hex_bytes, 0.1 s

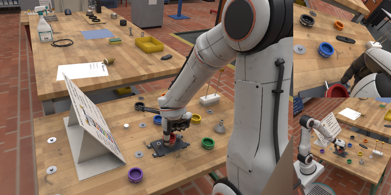R 121 662 710, 0 100 0, 34 0 94, 44, tips 22 21 177, 22 111 178, 9 61 105, -14 57 93, -30 55 84. Base. Camera 725, 2 55 84, 100 -3 0

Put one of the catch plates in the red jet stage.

8017FC793800800800AD9800800800800800800800800800800800800800800800800800800
